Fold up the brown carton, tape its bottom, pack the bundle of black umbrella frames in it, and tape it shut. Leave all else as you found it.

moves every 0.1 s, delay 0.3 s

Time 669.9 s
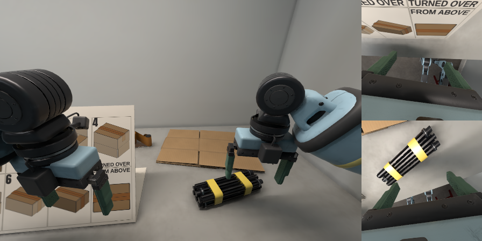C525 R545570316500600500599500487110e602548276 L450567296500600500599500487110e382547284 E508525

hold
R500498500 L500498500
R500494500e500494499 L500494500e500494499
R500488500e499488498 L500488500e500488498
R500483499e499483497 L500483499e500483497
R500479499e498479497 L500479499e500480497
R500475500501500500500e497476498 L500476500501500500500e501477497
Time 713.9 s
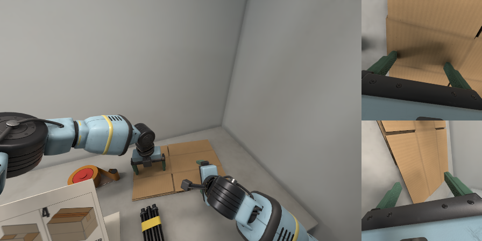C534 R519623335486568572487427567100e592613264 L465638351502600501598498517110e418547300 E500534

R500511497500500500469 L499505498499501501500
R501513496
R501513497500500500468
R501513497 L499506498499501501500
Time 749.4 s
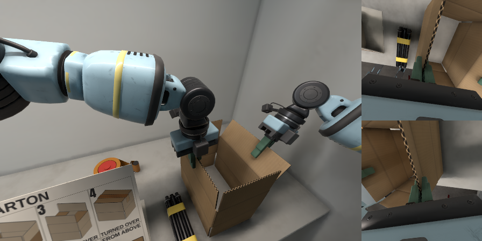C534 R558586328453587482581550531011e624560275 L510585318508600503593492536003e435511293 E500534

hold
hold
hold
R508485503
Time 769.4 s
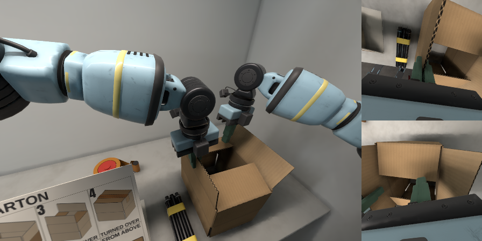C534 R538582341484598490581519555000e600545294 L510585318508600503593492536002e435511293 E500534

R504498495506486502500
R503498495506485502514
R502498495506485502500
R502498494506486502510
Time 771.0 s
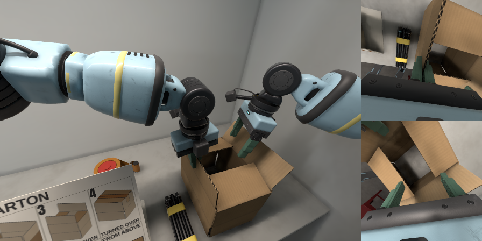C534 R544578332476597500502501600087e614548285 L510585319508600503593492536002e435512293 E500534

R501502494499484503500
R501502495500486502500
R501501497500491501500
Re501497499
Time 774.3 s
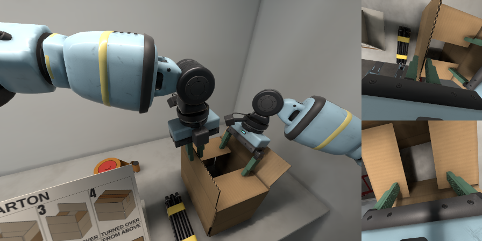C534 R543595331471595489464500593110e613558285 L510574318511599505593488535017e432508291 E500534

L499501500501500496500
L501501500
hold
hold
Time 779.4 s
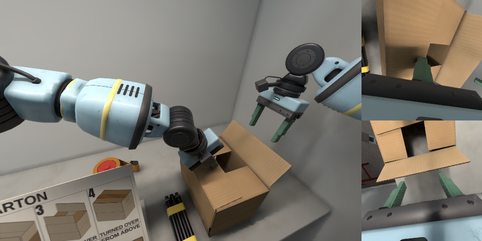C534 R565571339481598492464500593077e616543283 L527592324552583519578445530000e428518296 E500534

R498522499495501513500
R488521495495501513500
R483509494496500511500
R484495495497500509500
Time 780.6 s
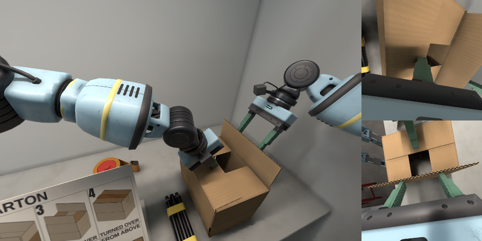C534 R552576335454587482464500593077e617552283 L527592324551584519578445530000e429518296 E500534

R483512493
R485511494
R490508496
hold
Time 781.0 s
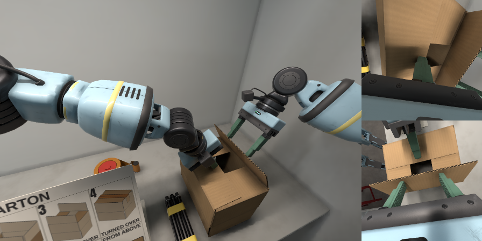C534 R544579332454587482464500593077e615554284 L527593325551584519578445530000e429519296 E500534

hold
hold
R494507499
R490514498
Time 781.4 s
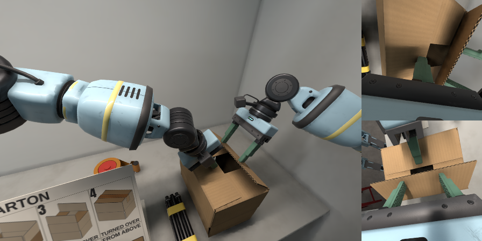C534 R540582330454587482464500593077e615556285 L527593324551584519578445530000e429519296 E500534

R489516497
R491515498
R493514498500500501500e500504500
R495514499
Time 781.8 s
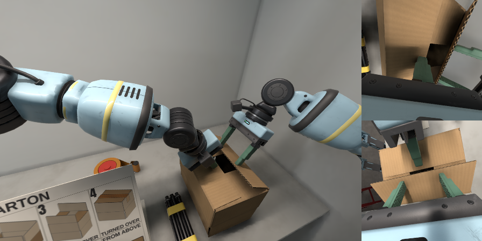C534 R537586329454587482464500593078e614558285 L527593325551584519578445530000e429519296 E500534

R497513500
R498511500
R498508500
R499505500
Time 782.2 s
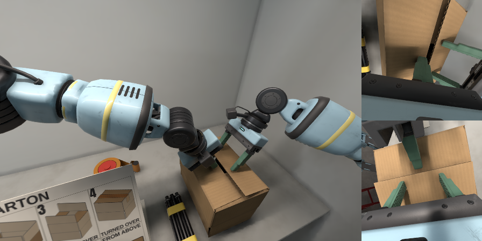C534 R535591328453587482464500593077e614559285 L527593324551584519578445530000e429519296 E500534

hold
hold
R500497501 L500493501
R501491501 L500483501
R504486502 L497476499499500502500
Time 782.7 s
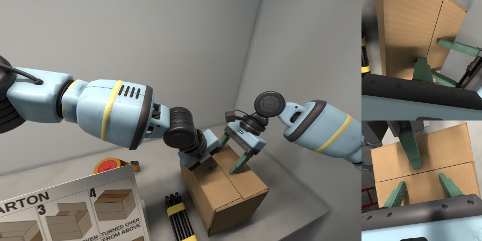C534 R535593328453587482464500593077e614560285 L527593324551584519578445530000e429519296 E500534

R507484502 L493476497499500504500
R511482504 L489476497499500505500
R514482505 L487477496498500506500
R516482506501500497500 L486479496497500507500
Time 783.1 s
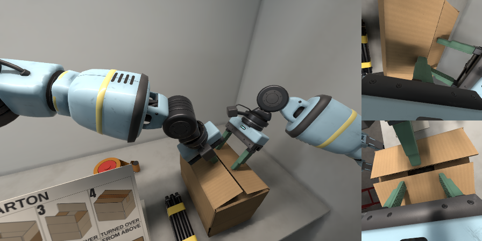C534 R535588328453587482464500593077e614559285 L526585324549585518579447530000e427517295 E500534

R517482506502500494491 L486482495497500508500
R518481508503500492500 L485485494497500508500
R519481510504500491489e498480502 L485486492497500507500e498487493
R519482511504500490500 L485486492497500507500
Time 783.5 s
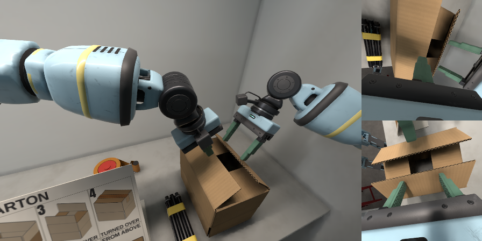C534 R542580331456588483464500593077e615555285 L520575322541590516584456532000e425511292 E500534

R518484510503500491500 L486487492498500506500
R511491506502500494500 L492493495499500504500
hold
R500500501500500500500
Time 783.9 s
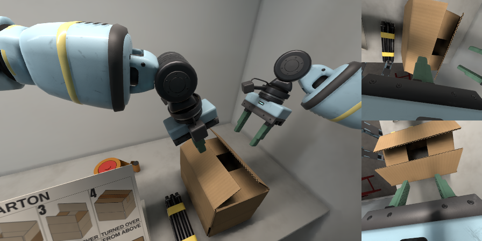C534 R550572335468594488464500593059e614548286 L513569319531594512588467534000e424507290 E500534

L500501500
R500500500
hold
hold
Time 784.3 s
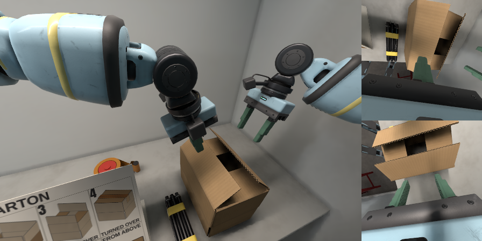C534 R552570336471595489464500593059e613545286 L512568318529595511589469534000e423505289 E500534

L483496493498503504514
L466491487497506508528
L460489485498507510500e479491488
L460489484497507510527
L462489485497506510500
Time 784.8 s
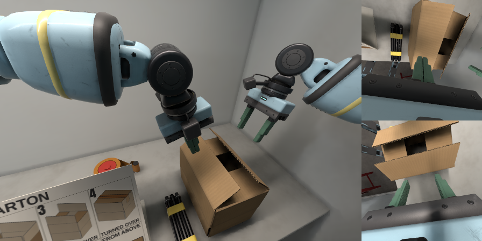C534 R552570336471595489464500593059e613545286 L507567316525596509591474531007e421505288 E500534

L462489486497506510514
L461491485497505510500
L460492484498504508503e474504490
L460494483498502506500
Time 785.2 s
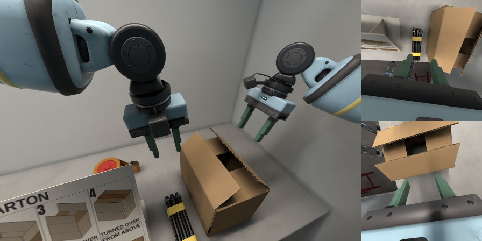C534 R552570336471595489464500593059e613545286 L490562309511599504597488523048e412502283 E500534

L460497483499500504504e468509487
L462498483500498502500
L464500483499497501504
L464501483499496501500e467518484
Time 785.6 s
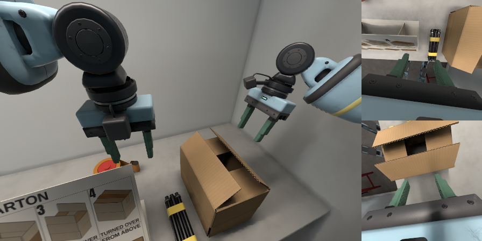C534 R552570336471595489464500593059e613545286 L472558302501600500598499519062e400502278 E500534

L464500484500496500503
L464501484500496500500
L464501483500496500504
L464501482499496501500
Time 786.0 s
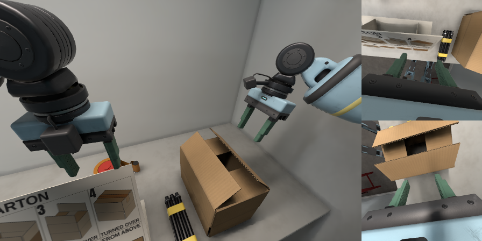C534 R552570336471595489464500593059e613545286 L456558294500600500597500523069e385508270 E500534

L463500482499496501504
L463500483500497500500
L466500484500497500500
L480499490
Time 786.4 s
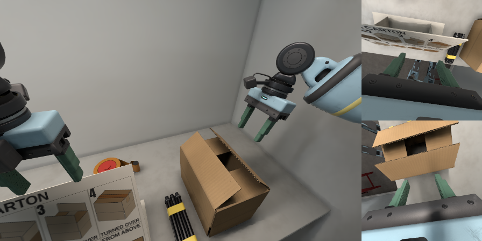C534 R552570336471595489464500593059e613545286 L440559286500600500596500529077e371516258 E500534

hold
L501500501
hold
hold
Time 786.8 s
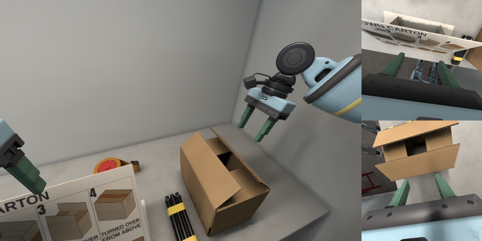C534 R552569336471595489464500593059e613545286 L429558281501600500595499533077e363524247 E500534

hold
hold
R500500500500501500500
R500500500499503499500
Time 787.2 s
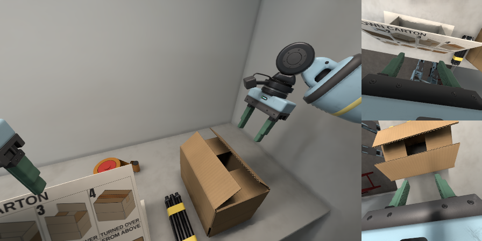C534 R552570336471595489464500593059e613545286 L429558281500600500595500533077e363524247 E500534

R500500500498504499500
R499500501498506499500e500495500
R499500501498508498500
R499500501497510498500
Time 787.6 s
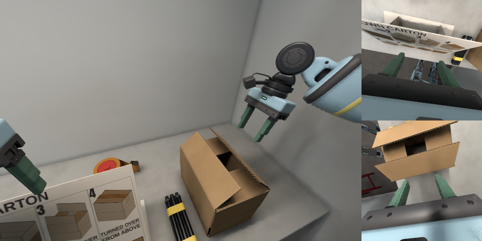C534 R552570336471595489467501594059e613545286 L429558281500600500595500533077e362524247 E500534

R498500500497511498500
R498500501496513498500e499494500
R499500501496515497500
R499499501495517496500
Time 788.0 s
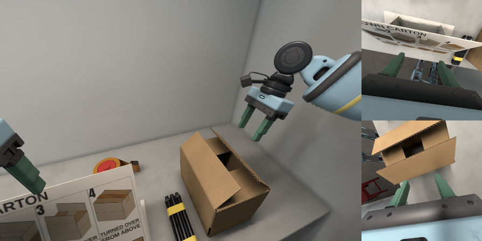C534 R551569336472595489480506598059e613543286 L429558281500600500595500533077e363524247 E500534

R499500501495518496500e498494501
R499500502495520496500
R499500502495521496500e498492500
R499499502495522496500
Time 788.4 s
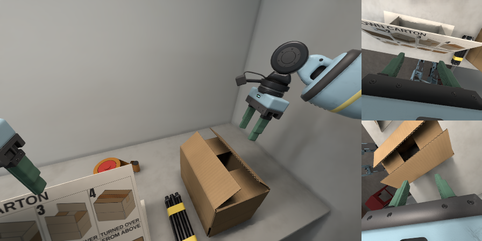C534 R551569337475596489504513599059e612541287 L429558281500600500595500533077e362524247 E500534

R499499502494524496500e498490500
R499501502494525495500
R500499502495526495500e498491500
R500498502495527495500
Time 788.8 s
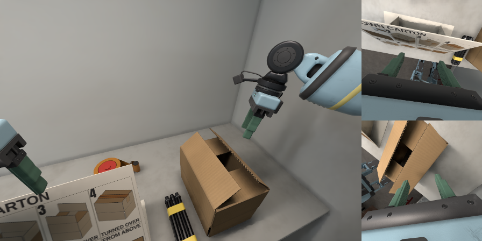C534 R550570338477597489537519591059e611538287 L429559281500600500595500533077e362524247 E500534

R501499502494529495500e497489500
R501500503494530495500
R502499503495530494500e497489499
R502498503495530494500
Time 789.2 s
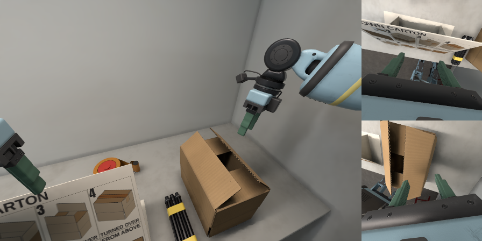C534 R550569338480597489572522566059e610534287 L429558281500600500595500533077e362524247 E500534

R503498503496531495500e498489499
R504501503496532495500
R504497503497532494500e497488498 Le500501500
R504497503497532494500
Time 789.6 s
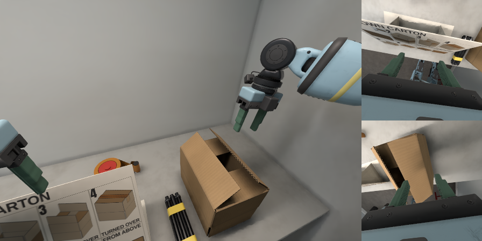C534 R551569340484598490595518525059e608530287 L429559281500600500595500533077e362524247 E500534

R504498503497532495500e497488498
R504498504497531496500
R505497504498531496500e497489498
R506499504498531495500
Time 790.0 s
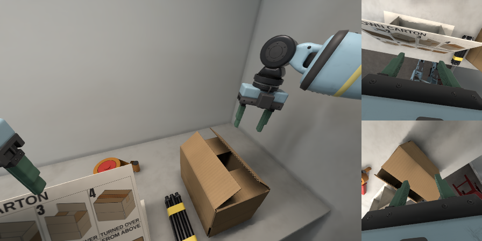C534 R553568341488599492596510475059e607525286 L429558281500600500595500533077e363524247 E500534

R506496504499530496500e497489497
R506496503499530496500
R507497503499529496500e498490497
R506496503499527497500
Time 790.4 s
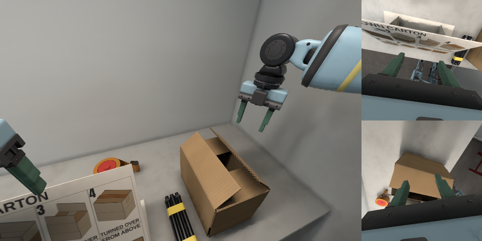C534 R555567343491599494575502434059e606521285 L429558281500600500595500533077e362524247 E500534

R506497503500526497500
R506498503500525497500e498492497
R506496503500524497500
R506496503500522498500
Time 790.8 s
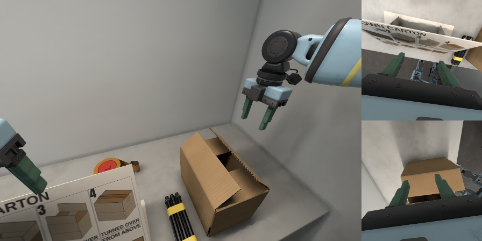C534 R558566344494600495540498408059e605516284 L429559281500600500595500533077e363524247 E500534

R506497503501520498500e499493497
R506497502501519498500
R505497502501517498500
R505498502501515499500e498495498
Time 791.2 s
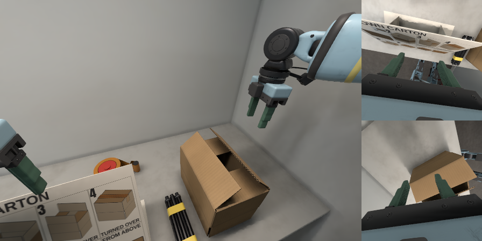C534 R560564346497600497505498400059e605514283 L429559281500600500595500533077e363524247 E500534

R504498501501513499500
R503498501500511499500
R503497501500509499500
R502499501500507499500
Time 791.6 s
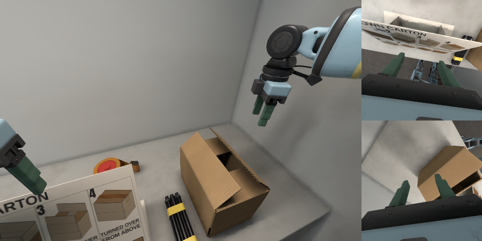C534 R563563346499600499479499402059e604510281 L429558281500600500595500533077e362523247 E500534

R501499501501505500500
hold
hold
hold
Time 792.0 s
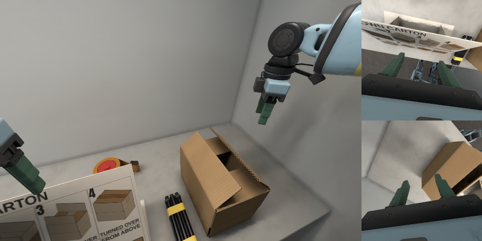C534 R564562347500600500467500406059e604509281 L429558281500600500595500533077e363523247 E500534

R500500500 B500500502
B500500508
B500500518
B500500527
B500500536
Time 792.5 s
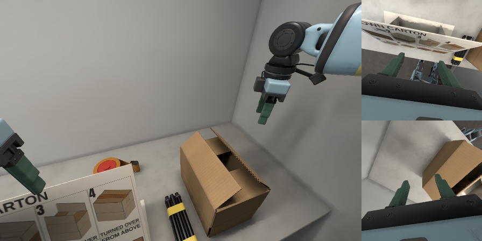C534 R564561347500600500466500406059e604509281 L429558281500600500595500533077e363523247 E500534

R500500500 B500500544
B500500551
B500500558
B500500564
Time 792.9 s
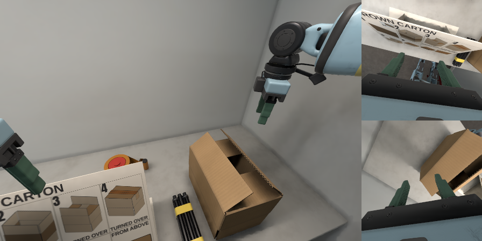C534 R564561347500600500466500406059e603509282 L429558281500600500595500533077e362523244 E500534

B500500570
B500500574
B500500577
B500500578
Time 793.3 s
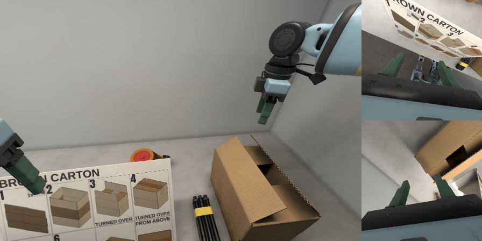C534 R564561347500600500466500406059e604509281 L429558281500600500595500533077e362523247 E500534

B500500579
B500500580
B500500579
B500500576
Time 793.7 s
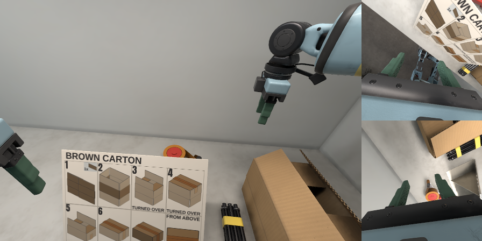C534 R564561347500600500466500406059e604509281 L429558281500600500595500533077e363524247 E500534

B500500572
L500500500 B500500568
B500500563
B500500557
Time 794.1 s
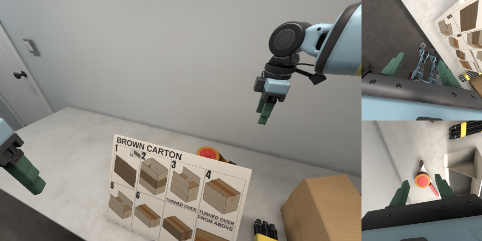C534 R564561347500600500466500406059e602509283 L429558281500600500595500533077e361524243 E500534

B500500550
B500500542
B500500533
B500500524
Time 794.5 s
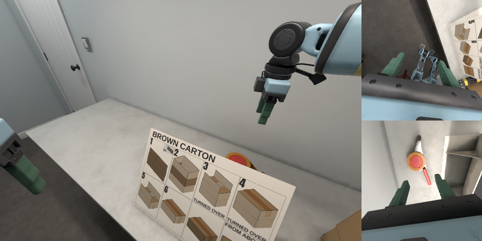C534 R564561347500600500466500406059e604509281 L429558281500600500595500533077e363524247 E500534

B500500516
hold
hold
hold
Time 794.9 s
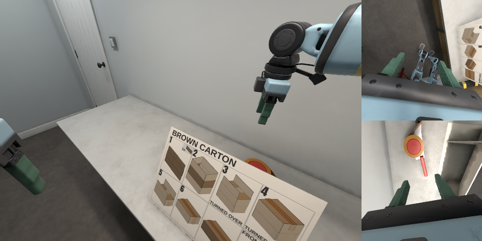C534 R564561347500600500466500406059e604509281 L429558281500600500595500532077e363524247 E500534

hold
hold
R499518501
R498536501500500500503
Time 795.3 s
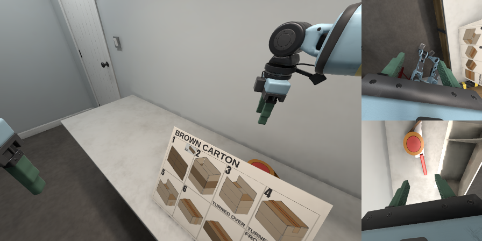C534 R564561347500600500466500406059e604509281 L429558281500600500595500533077e362524247 E500534

R499543501
R499540502500500500495e503514506
R499540501
R498540499500499500500
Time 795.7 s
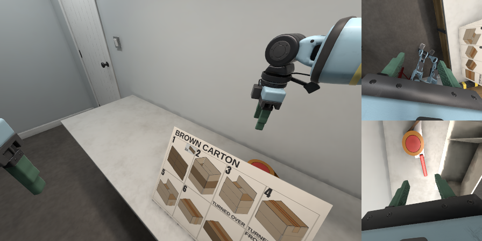C534 R563569347500600500466500406063e605513282 L429558281500600500595500533077e363524247 E500534

R499542498e501516506
R498540500
R498540500
R498539501500500500503
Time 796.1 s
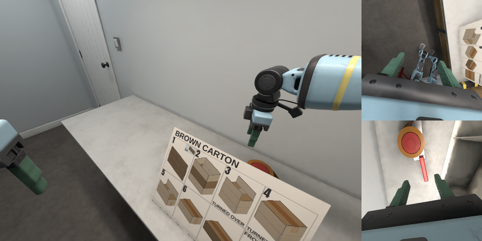C534 R563588348500600500467500406058e606521285 L429559281500600500595500533077e363524247 E500534

R498541501e495516508
R498538501500500500497
R499523500
R500506500
